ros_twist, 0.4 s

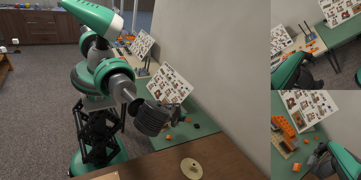R 381 -333 150, 4 -12 -99, 91 42 -1, 25, tips 16 26 124, 24 67 125, 6 67 125, -10 43 56, -22 42 51. L 114 503 142, 3 -17 -98, -100 2 -3, 50, tips 15 -14 124, 24 -79 125, 7 -79 125, -10 -40 66, -21 -39 59. Base. Camera -194 -786 884, 40 69 -60, 90 -42 11

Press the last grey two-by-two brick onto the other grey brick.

right_twist: {linear: {x: 0.017, y: 0.166, z: -0.020}, angular: {x: 0.00, y: 0.00, z: -0.48}}
right_gripper: {position: 0.011}
right_thumb: {thumb_x: 0.000, thumb_y: 0.000, thumb_z: 0.000}
right_index: {index_x: 0.000, index_y: 0.000, index_z: 0.000}
right_middle: {middle_x: 0.000, middle_y: 0.000, middle_z: 0.000}
right_ring: {ring_x: 0.000, ring_y: 0.000, ring_z: 0.000}
right_little: {little_x: 0.000, little_y: 0.000, little_z: 0.000}
left_twist: {linear: {x: 0.000, y: 0.000, z: 0.000}, angular: {x: 0.00, y: 0.00, z: 0.00}}
left_gripper: {position: 0.050}
left_thumb: {thumb_x: 0.000, thumb_y: 0.000, thumb_z: 0.000}
left_index: {index_x: 0.000, index_y: 0.000, index_z: 0.000}
left_middle: {middle_x: 0.000, middle_y: 0.000, middle_z: 0.000}
left_ring: {ring_x: 0.000, ring_y: 0.000, ring_z: 0.000}
left_little: {little_x: 0.000, little_y: 0.000, little_z: 0.000}
cmd_vel: {linear: {x: 0.000, y: 0.000}, angular: {z: 0.000}}
